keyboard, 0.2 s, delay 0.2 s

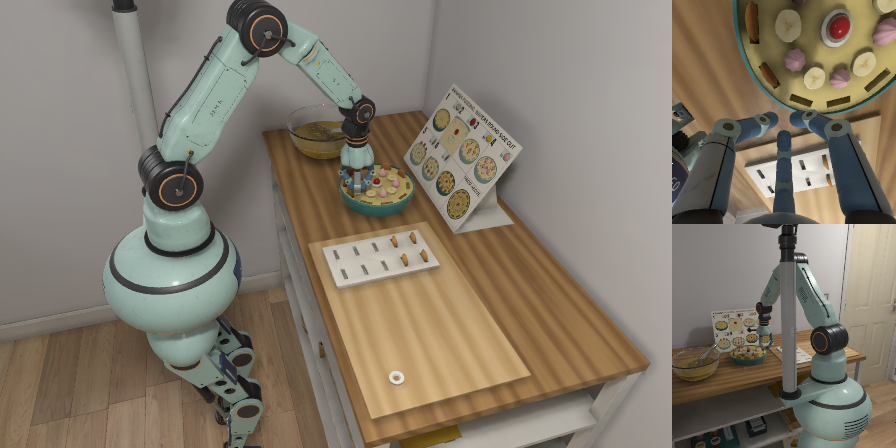R 59 817 1160, 3 100 2, 86 -2 -52, 17, tips 0 -16 146, 14 8 146, -14 8 146. Base. Camera 921, 0 63 77, 100 0 0

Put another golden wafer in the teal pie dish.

> d22 f5 s43 e3
